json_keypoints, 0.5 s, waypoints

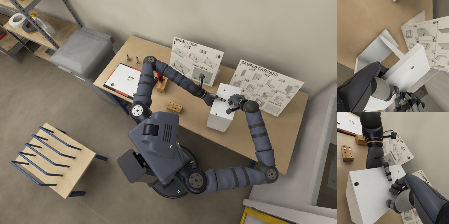R 540 -39 275, 1 0 -100, 43 90 1, 20, tips 15 30 125, 21 65 126, 4 65 125, -13 66 122, -28 68 109. L 541 27 249, 49 -87 1, -14 -6 99, 9, tips 15 -33 124, 20 -58 125, 4 -56 126, -13 -53 122, -28 -53 109. Base. Camera 32 -226 1282, 17 38 -91, 78 -61 -11
{"right": {"points": [538.5, -39.3, 394.5, 531.5, -57.1, 274.4, 548.7, -21.1, 274.7], "thumb": [14.5, 30.1, 124.7], "index": [20.9, 65.3, 125.7], "middle": [4.0, 64.5, 125.4], "ring": [-12.8, 65.8, 121.7], "little": [-27.8, 67.5, 109.1]}, "left": {"points": [482.9, 131.9, 247.8, 539.3, 26.2, 263.7, 543.3, 28.0, 234.9], "thumb": [15.1, -32.6, 124.1], "index": [20.4, -57.7, 124.9], "middle": [3.5, -55.7, 125.9], "ring": [-12.6, -53.4, 121.6], "little": [-27.5, -53.3, 109.0]}, "base": [0.0, 0.0, 0.000]}

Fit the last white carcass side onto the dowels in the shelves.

{"right": {"points": [540.8, -39.4, 366.9, 531.8, -58.4, 246.9, 550.1, -20.1, 247.0], "thumb": [19.4, 28.2, 126.1], "index": [20.9, 66.4, 126.0], "middle": [4.0, 65.0, 125.6], "ring": [-12.8, 65.7, 121.7], "little": [-27.7, 67.7, 109.1]}, "left": {"points": [486.7, 132.4, 245.6, 542.6, 26.5, 264.5, 547.2, 28.5, 230.0], "thumb": [15.0, -28.8, 124.5], "index": [20.3, -61.1, 125.2], "middle": [3.4, -58.8, 126.0], "ring": [-12.8, -56.9, 121.6], "little": [-27.5, -56.9, 108.9]}, "base": [-0.2, 0.0, 0.000]}
